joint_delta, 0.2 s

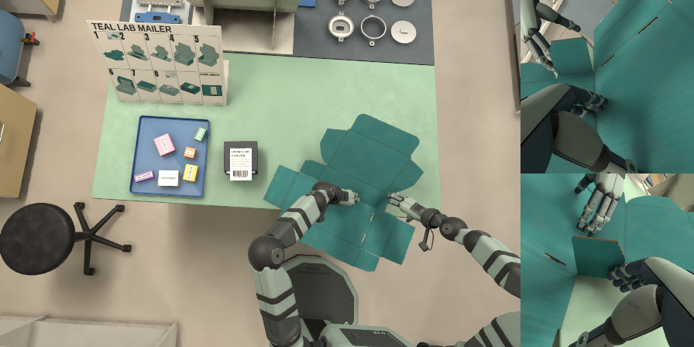R joints 142 12 -2 114 -23 -4 -51, 495 -162 914, 1 0 -100, 69 72 1, 81, tips 12 -10 103, 17 87 104, 2 89 105, -11 89 102. L joints 110 22 49 87 16 -31 -98, 515 31 873, 2 -3 -100, 0 100 -3, 81, tips 12 11 103, 18 -89 104, 5 -88 105, -9 -90 102. Torso joints 688. Base. Camera 404 334 1964, 18 0 -98, 6 -100 1

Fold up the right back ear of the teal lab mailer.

R500447543512525544534500t500500500i505500500m501500500r500501500 L495489496492509503507500t500499501i500500500m496498501r499499500 B500500500
